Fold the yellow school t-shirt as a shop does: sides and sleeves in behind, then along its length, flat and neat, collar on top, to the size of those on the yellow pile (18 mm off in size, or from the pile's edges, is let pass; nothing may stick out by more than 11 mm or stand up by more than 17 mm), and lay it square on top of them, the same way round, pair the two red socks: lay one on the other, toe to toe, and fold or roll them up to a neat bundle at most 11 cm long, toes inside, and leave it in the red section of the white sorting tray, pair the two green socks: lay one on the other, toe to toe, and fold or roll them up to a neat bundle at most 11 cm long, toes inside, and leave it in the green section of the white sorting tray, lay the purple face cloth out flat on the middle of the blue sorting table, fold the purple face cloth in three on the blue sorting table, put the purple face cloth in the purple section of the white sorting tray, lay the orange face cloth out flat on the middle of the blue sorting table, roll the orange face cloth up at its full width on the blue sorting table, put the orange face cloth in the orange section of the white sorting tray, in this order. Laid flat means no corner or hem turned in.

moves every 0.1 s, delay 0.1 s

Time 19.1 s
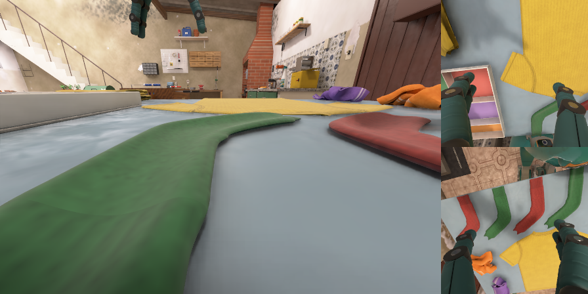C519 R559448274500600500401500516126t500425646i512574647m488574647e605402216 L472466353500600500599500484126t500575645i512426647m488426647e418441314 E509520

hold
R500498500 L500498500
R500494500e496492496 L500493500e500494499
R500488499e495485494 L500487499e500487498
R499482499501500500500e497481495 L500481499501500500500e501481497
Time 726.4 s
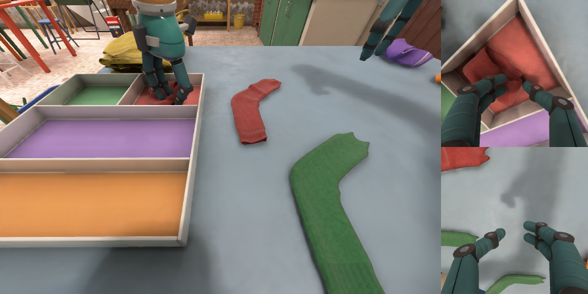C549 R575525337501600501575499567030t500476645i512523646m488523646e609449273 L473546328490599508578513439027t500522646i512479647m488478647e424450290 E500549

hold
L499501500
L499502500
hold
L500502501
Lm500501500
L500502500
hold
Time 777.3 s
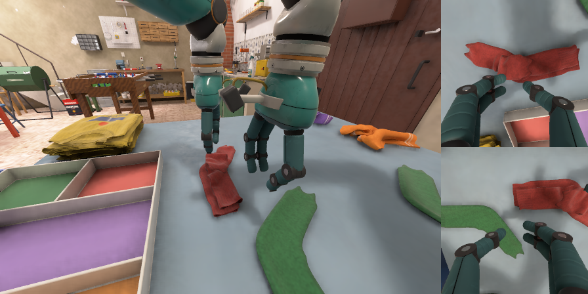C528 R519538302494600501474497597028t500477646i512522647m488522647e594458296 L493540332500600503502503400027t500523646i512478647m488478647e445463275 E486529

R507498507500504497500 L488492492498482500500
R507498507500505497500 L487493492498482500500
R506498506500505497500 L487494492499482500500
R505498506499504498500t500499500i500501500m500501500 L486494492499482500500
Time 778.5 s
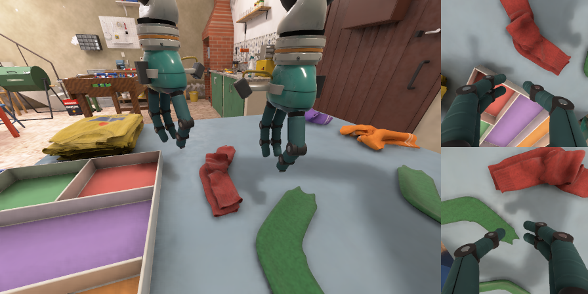C528 R526536312500600501494499600030t500476646i512523647m488523647e596457295 L475531321500600500574500432027t500523646i512478647m488478647e424451270 E486529

R503499511500504500500 L485495491500482500500e486487493
R503499512500504500500 L485495491500482500500
R502498512500505500500 L485494491500482500500
R501499512500505500500 L485496490500482500500
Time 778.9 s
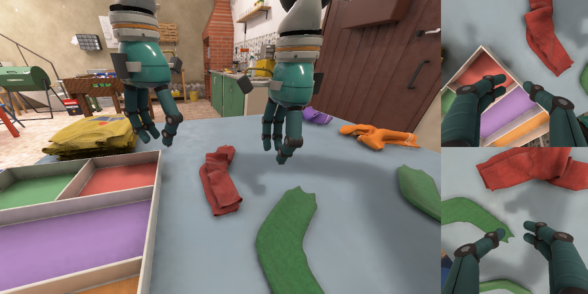C528 R527536316500600500499500600030t500476646i512523647m488523647e596457295 L470529317500600500588500452027t500523646i512478647m488478647e419446268 E486529

R501500513500504500500 L484496490499482500500
R501500513500504500500 L484496491499482500500
R501500512500504500500 L484496491500482500500
R501500512500504500500 L485496491500482500500
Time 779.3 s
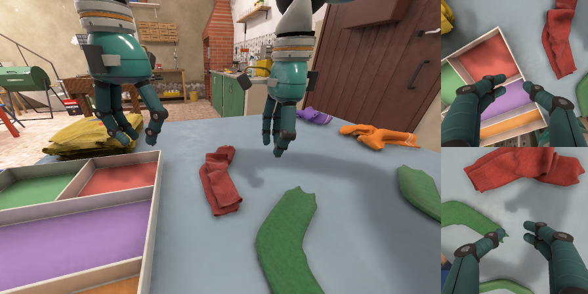C528 R528535322500600500507500600030t500476646i512523647m488523647e595458296 L462527313500600500598500481027t500523646i512478647m488478647e412442263 E486529

R500500513500504500500 L484497491500482500500
R499500513500504500500 L484497491500482500500
R499500513501504500500 L484498491500482500500
R499500513501504500500t500499500i500501500m500501500 L484498491500482500500e491491490
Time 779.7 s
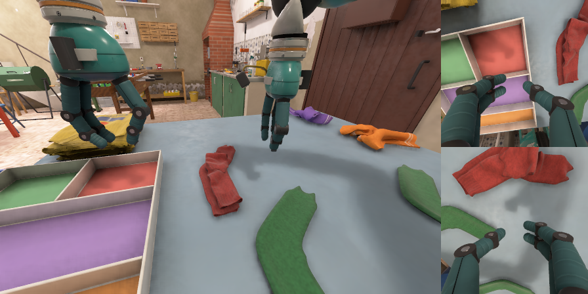C528 R528535327500600500513500599030t500476646i512523647m488523647e593459297 L455526309500600500600500508027t500523646i512478647m488478647e406439259 E486529

R499500513500505500500 L484498490499482500500
R498500513500505500500 L484497489500482500500
R497501512500504500500 L483500488500482500500
R495500512500503500500 L483500489500483500500
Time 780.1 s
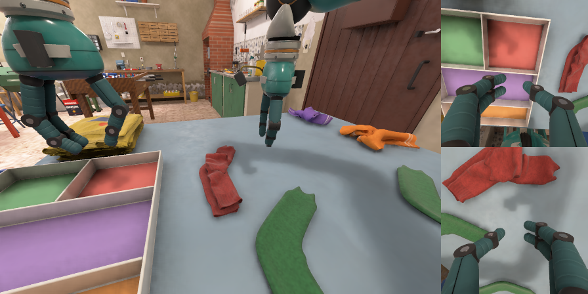C528 R527536333500600500520500598031t500475646i512524647m488523647e590460298 L448526304500600500594500534027t500523646i512478647m488478647e401436254 E486529

R494500511500503500500 L483500489499483500500
R494501511500504500500 L483499489499482500500
R494501512501504500500 L483499489500482500500
R493502513501503500500 L483499490500482500500
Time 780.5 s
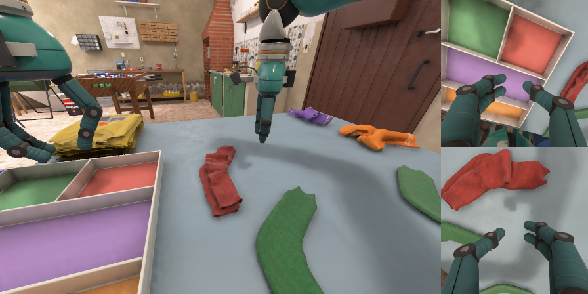C528 R525536338500600500525500597031t500475646i512524647m488524647e586461299 L441525300500600500582500558027t500523646i512478647m488478647e395435248 E486529

R492503514500503500500 L483498489500482500500
R491504513500504500500 L483498489500482500500
R491504512500504500500 L483499489500482500500e492493487
R490504512501504500500e484501504 L483499489500482500500
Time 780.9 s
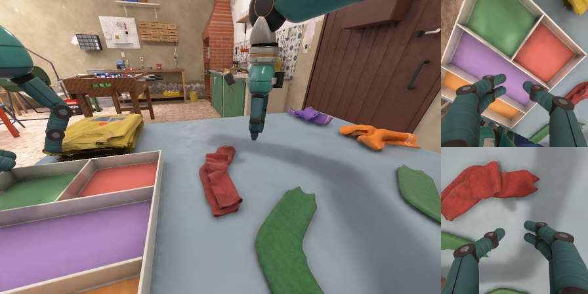C528 R522537343500600500529500596031t500475646i512524647m488524647e581463301 L434525296500600500566500575027t500523646i512478647m488478647e392434243 E486529

R490504513501503500500 L483499489499482501500
R489502514501503500500 L483498490500482500500
R490503512500503500500 L484501491500484500500
R490502510500503500500 L486500492500487500500
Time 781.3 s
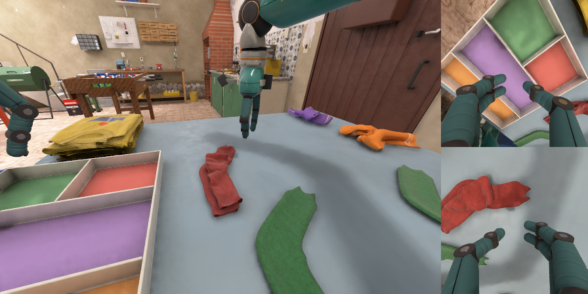C528 R517539349500600500535500594031t500475646i512524647m488524647e572465303 L426524290500600500540500592027t500523646i512478647m488478647e387431236 E486529

R493500508 L490499493499490500500
R495501506500501500500 L493499495499493500500
hold
L499500499500499500500
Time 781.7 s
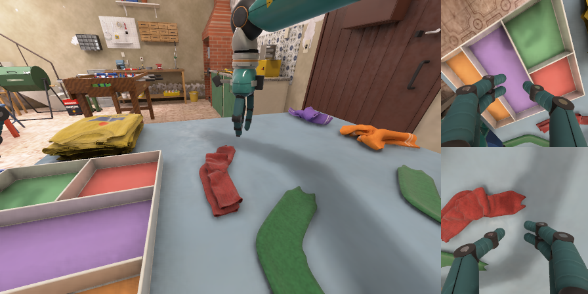C528 R514539352500600500537500593031t500475646i512524647m488524647e568465303 L422524288500600500528500596027t500523646i512478647m488478647e385431233 E486529

hold
hold
R498502502t500499500i500501500m500502500
R495504505
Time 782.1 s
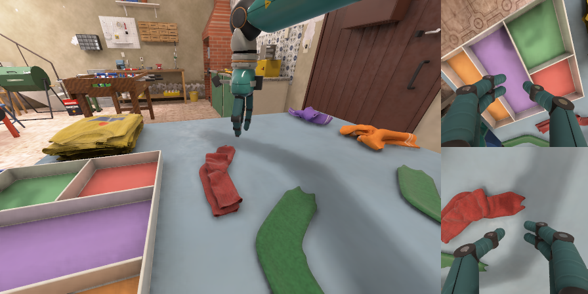C528 R514540353500600500537500593032t500475646i512524647m488524647e567466303 L422524288500600500527500596027t500523646i512478647m488478647e385431233 E486529

R492507507500499500500m500501500
R491509508500498500500
R490511507
R490511507501498500500
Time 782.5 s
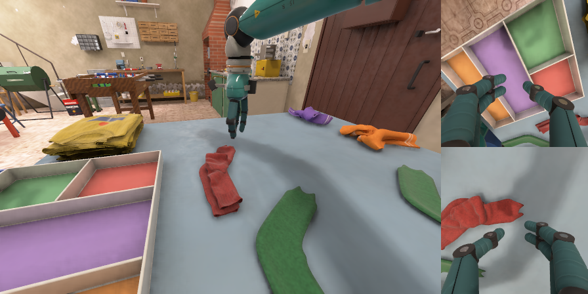C528 R510543356500600500535500594033t500474646i512525647m488525647e561469303 L422524288500600500527500596027t500523646i512478647m488478647e385431233 E486529

R492512506
R494513505500498500500
R496514505
R497514504
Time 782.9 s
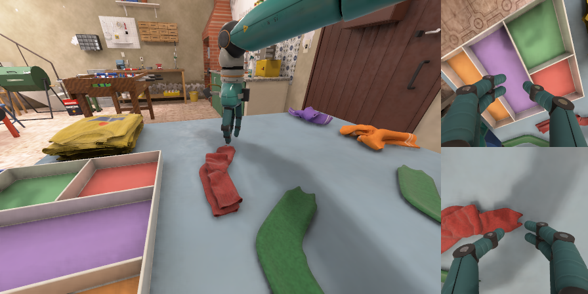C528 R507549358500600500533500594033t500474646i512525647m488525647e554474303 L422524288500600500527500596027t500523646i512478647m488478647e385431233 E486529

R498513502
R498511501
R499508500
R500505500
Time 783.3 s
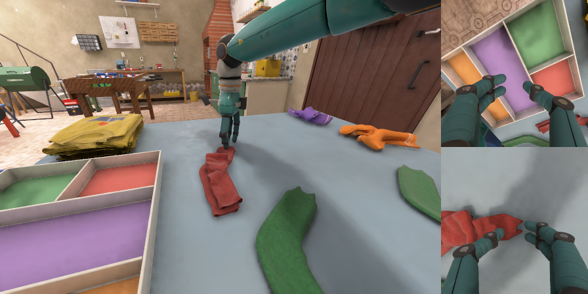C528 R507553359500600500533500594033t500474646i512525647m488525647e552476302 L422524288500600500527500596027t500523646i512478647m488478647e385431233 E486529

R500503500
hold
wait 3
R500501500
R500502500
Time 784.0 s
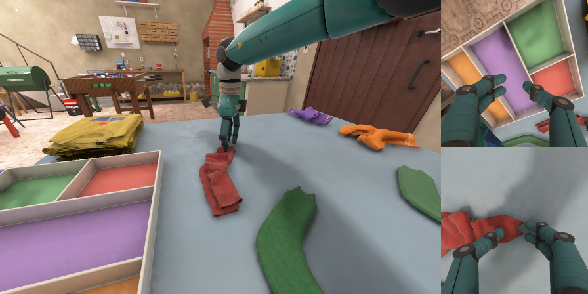C528 R507554359500600500533500594033t500474646i512525647m488525647e551477302 L422524288500600500527500596027t500523646i512478647m488478647e385431233 E486529

R500503500
R500503500
R500503500
R500503500
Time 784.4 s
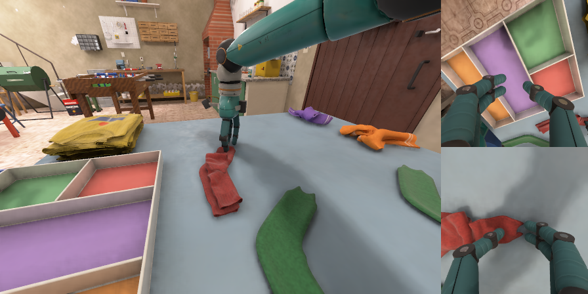C528 R507555359500600500533500594033t500474646i512525647m488525647e551478302 L422524288500600500527500596027t500523646i512478647m488478647e385431233 E486529

hold
Rt500499500
L500500501
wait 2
Ri500499499m500499499
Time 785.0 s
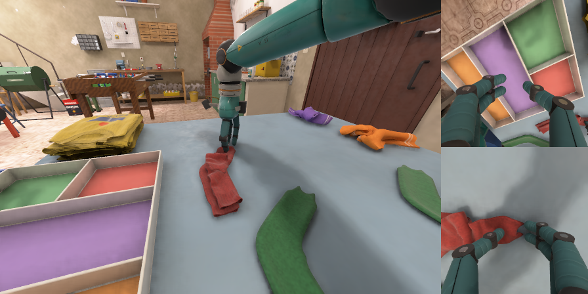C528 R507555359500600500533500594034t500474645i512525647m488525647e551478302 L422524288500600500527500596027t500523646i512478647m488478647e385431233 E486529

R500502499t500503499i500496499m500496499
R500502498t500506498i500494498m500494498
R500502498t500508498i500493498m500493498
R500502498m500495499
R499502498t500505500i500496500m500496500
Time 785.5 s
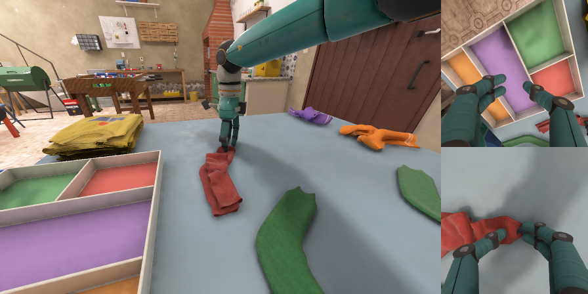C528 R506556358500600500533500594021t500480643i512518645m488519645e552478302 L422524288500600500527500596027t500523646i512478647m488478647e385431233 E486529

R499501498t500504500i500497500m500497500
R499502498i500497500m500497500
R500502498t500503500i500496500m500497500
R500502498t500503500m500497500
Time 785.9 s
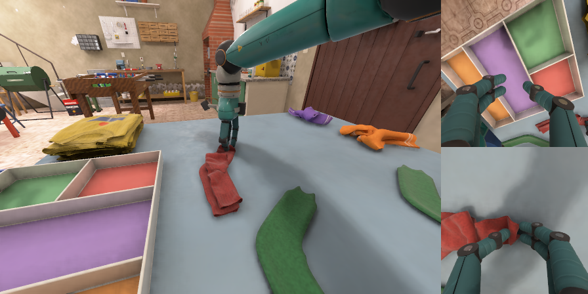C528 R506556357500600500533500594013t500485643i512515645m488515645e553478302 L422524288500600500527500596027t500523646i512478647m488478647e385431233 E486529

R500502498i500497500m500497500
R500502497t500503500i500497500m500497500
R499502497i500497500m500497500
Rt500502500i500497499m500497499
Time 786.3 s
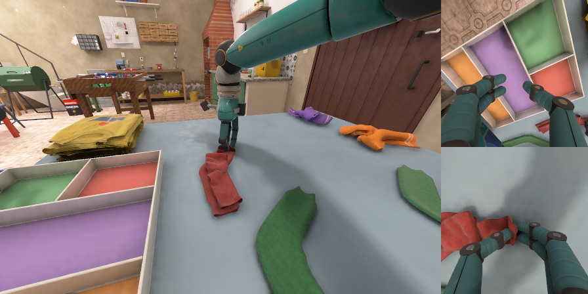C528 R506556356500600500533500594006t500489642i512511645m488512645e554477302 L422524288500600500527500596027t500523646i512478647m488478647e385431233 E486529

R500502498t500502500i500497499m500496499
R499502497
R499502497i500498500
R500502498t500501501i500498500m500498500
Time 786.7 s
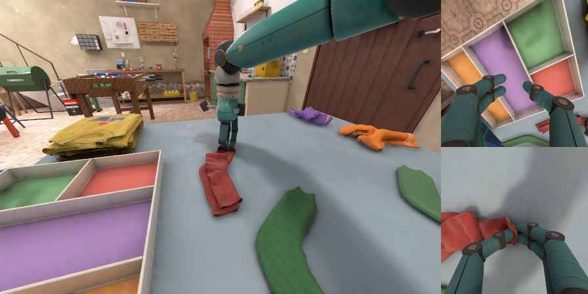C528 R505556355500600500533500594000t500492642i512509644m488509644e554477302 L422524288500600500527500596027t500523646i512478647m488478647e385431233 E486529

hold
R500502499500500500500i500497500m500498500
Rt500501500m500497499
R500503500i500496499
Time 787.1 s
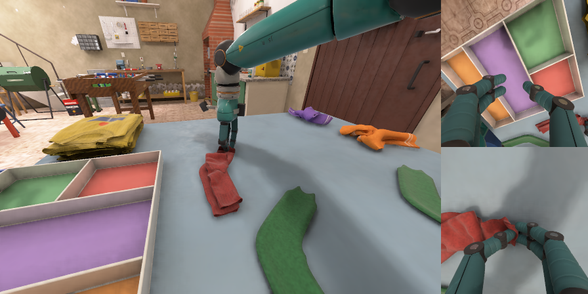C528 R505556355500600501533499594000t500493642i512508645m488508645e555477302 L422524288500600500527500596027t500523646i512478647m488478647e385431233 E486529

Rt500502500
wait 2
R500496499502498500500i500496499m500497500
R500492496503497499500
R500488494504497499500
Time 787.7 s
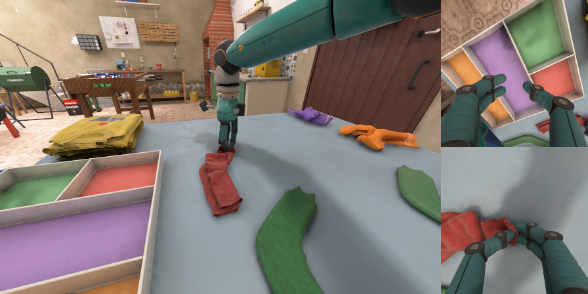C528 R505555355500600502531498595000t500493643i512508645m488508645e557475303 L422524288500600500527500596027t500523646i512478647m488478647e385431233 E486529

R498487491504497499500t500503499i500495499m500496499
R498487489504496500500
R497489487503496500500t500504499
R497490485503497499500
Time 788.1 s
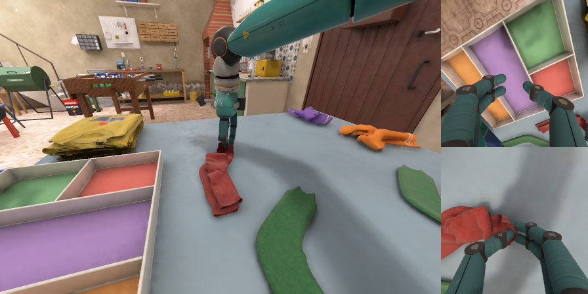C528 R505550351501600508526492596000t500492643i512507646m488507645e563470303 L422524288500600500527500596027t500523646i512478647m488478647e385431233 E486529

R495491483503497499500i500495498m500496498
R495493483504496499500t500505498
R494495482504496499500
R495496482503497499500
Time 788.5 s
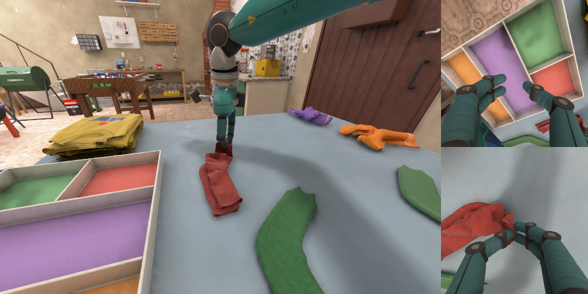C528 R503546344502599514521486597000t500493644i512507646m488507645e566466303 L422524288500600500527500596027t500523646i512478647m488478647e385431233 E486529

R496498482503497499500
R496501482503496499500
R496502482504496499500
R496504484504496499500
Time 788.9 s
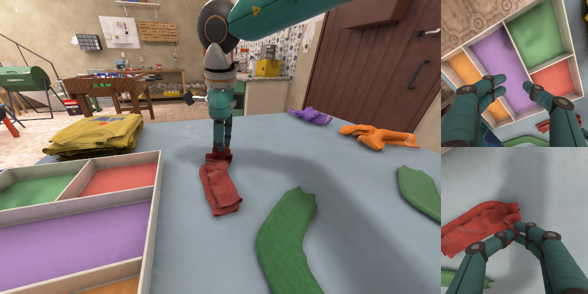C528 R501546336502598519516481597000t500493644i512507646m488507645e567464303 L422524288500600500527500596027t500523646i512478647m488478647e385431233 E486529

R496506486504497500500
R497509488503497500500
R498510489503496499500
R498510492504496499500
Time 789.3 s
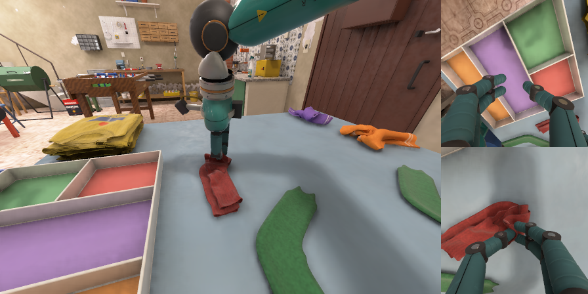C528 R499548330502597525511475596000t500493644i512507646m488507645e566464303 L422524288500600500527500596027t500523646i512478647m488478647e385431233 E486529

R498510495504497499500
R499507498
R499503499
hold
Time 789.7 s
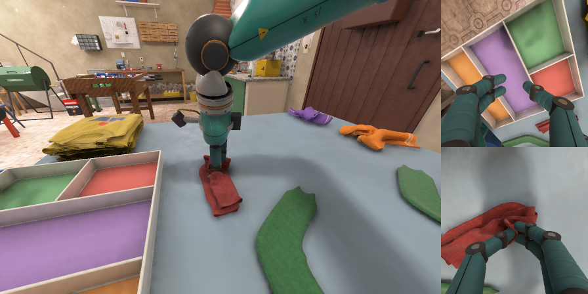C528 R498552329502596529507471595000t500493644i512507646m488507645e565466303 L422524288500600500527500596027t500523646i512478647m488478647e385431233 E486529

hold
R501500499497499500500
R501500499494499500500t500502499i500498498m500498499
R500500499492500501500t500496501i500503500m500504501
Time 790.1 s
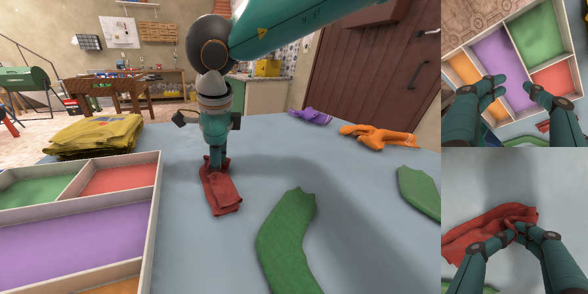C528 R499552328502597525506475597000t500493644i512507646m488507645e566466303 L422524288500600500527500596027t500523646i512478647m488478647e385431233 E486529

R500500497492500501500t500493502i500506501m500507501
R500500497492500500500t500489502i500510501m500510501
R500499497492500500500t500494501i500506501m500506501
R500499497492500500500t500492500i500508500m500508500
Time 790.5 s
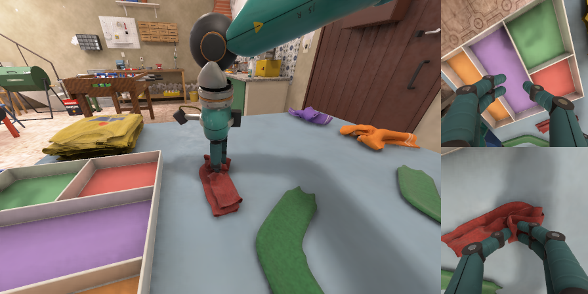C528 R499552327501599513506487599014t500484646i512515647m488515647e566467303 L422524288500600500527500596027t500523646i512478647m488478647e385431233 E486529

R500499497492500501500t500497500i500504500m500504500
R499499497492500501500t500494500i500506500m500506500
R499499497492500500500
R499499495495500500500t500497500
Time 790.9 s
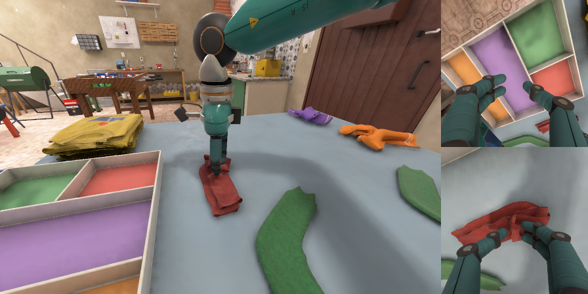C528 R498551325500600502507498600026t500478645i512521647m488521647e566468303 L422524288500600500527500596027t500523646i512478647m488478647e385431233 E486529

R499498493
R500496493
R500493494
R501490497
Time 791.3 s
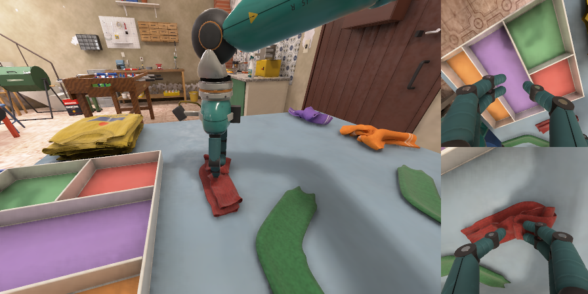C528 R498549322500600500507500600028t500477646i512522647m488522647e566467303 L422524288500600500527500596027t500523646i512478647m488478647e385431233 E486529

R501488500
R500486505
R500487508
R500491506
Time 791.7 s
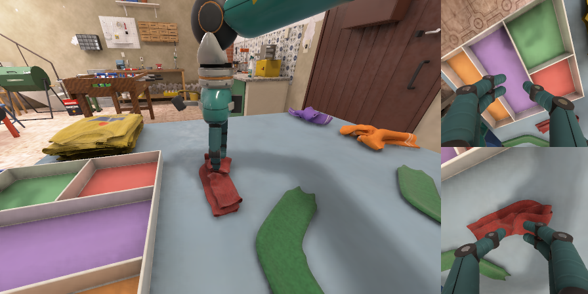C528 R498544324500600500507500600028t500477646i512522647m488522647e567464303 L422524288500600500527500596027t500523646i512478647m488478647e385431233 E486529

hold
hold
hold
R501500505499501500500t500497500i500503500m500503500
R502498510498502500500
